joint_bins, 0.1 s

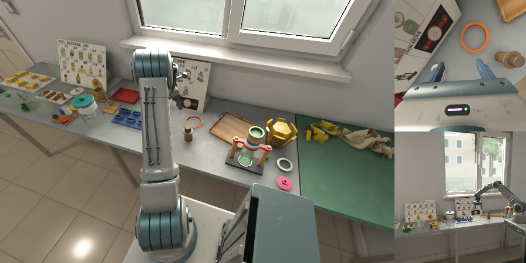R joints 66 46 3 77 -19 54 -98, 287 -589 135, -17 -16 -97, -71 71 1, 78. Torso joints 500. Base. Head -72 49. Camera -52 76 734, 21 -63 -75, -95 -32 0

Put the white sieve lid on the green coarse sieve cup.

125 138 133 114 123 129 112 180 128 128 128 128 128 128
